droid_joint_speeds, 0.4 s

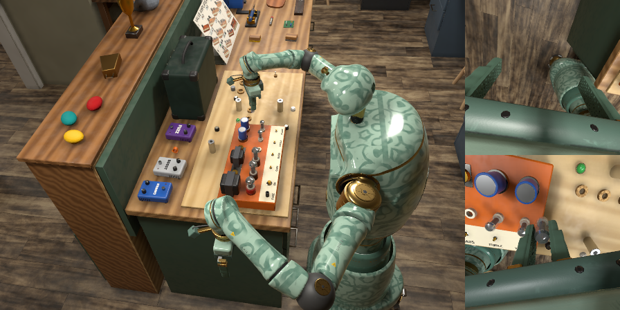R joints 85 60 -59 108 140 -139 -106, 481 -332 981, 1 -1 -100, 40 -92 1, 19. L joints 112 74 -81 108 151 -137 88, 440 399 1043, 0 0 -100, 0 -100 0, 110. Torso joints 255. Base. Camera 245 950 2079, 18 -66 -73, -98 -18 -8

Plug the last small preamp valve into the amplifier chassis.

[0.19, -0.46, -0.26, 0.36, 0.08, 0.08, 0.37, 0.92, 0.00, 0.00, 0.00, 0.00, 0.00, 0.00, 0.00, 0.00, 0.000, 0.000, 0.000, 0.000]
